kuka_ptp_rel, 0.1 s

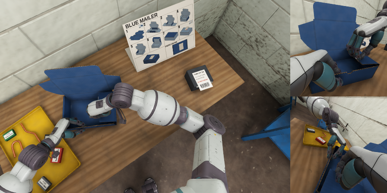R joints 53 37 -36 123 63 -75 -13, 569 -40 108, 3 9 -100, 37 92 10, 0, tips 24 54 147, 30 70 150, 6 79 152. L joints 45 56 -45 124 53 -38 45, 563 81 58, -9 -58 -81, -94 31 -11, 0, tips 21 -47 153, 30 -64 155, 5 -64 154. Torso joints 468. Base. Camera 286 -161 978, 30 -13 -94, -41 -91 0

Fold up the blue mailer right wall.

R: PTP_REL {A1 0.66, A2 -0.09, A3 -0.53, A4 -0.12, A5 -0.16, A6 -1.15, A7 0.41}
R: GRIP(0.0)
R: SET_thumb({thumb_x -0.7, thumb_y -3.2, thumb_z 1.1})
R: SET_index({index_x 0.0, index_y 1.3, index_z 0.9})
